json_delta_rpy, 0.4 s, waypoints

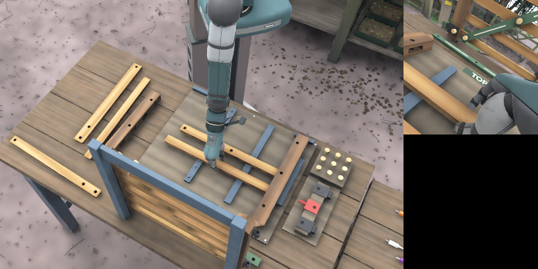R 511 -175 38, 16 17 -97, 75 -66 0, 13, tips 17 27 124, 15 66 125, 7 45 63. Base. Camera 1196 -414 1397, -51 13 -85, 26 97 0

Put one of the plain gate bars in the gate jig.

{"arm": {"position": {"x": 18.4, "y": 18.2, "z": -1.0}, "rotation": {"roll": 3.2, "pitch": -2.7, "yaw": -2.7}, "grip": 0.00, "thumb": {"thumb_x": 0.3, "thumb_y": 21.0, "thumb_z": -7.0}, "index": {"index_x": 3.3, "index_y": -21.2, "index_z": -7.1}, "middle": {"middle_x": 0.0, "middle_y": -0.5, "middle_z": 0.6}}}
